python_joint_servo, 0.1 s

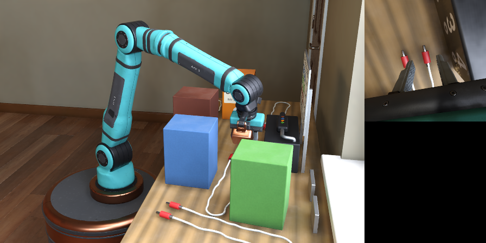R joints 43 13 93 14 80 64, 608 -443 77, 9 25 -96, 93 -36 0, 42. Base. Camera 348 -1825 717, 2 93 -37, 100 -3 -2
arm.servo_j([0.757, 0.235, 1.621, 0.249, 1.393, 1.122])
arm.gripper.move(0.042)
base.move(0.000, 0.000, 0.000)

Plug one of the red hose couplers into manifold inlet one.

arm.servo_j([0.758, 0.236, 1.638, 0.250, 1.372, 1.129])
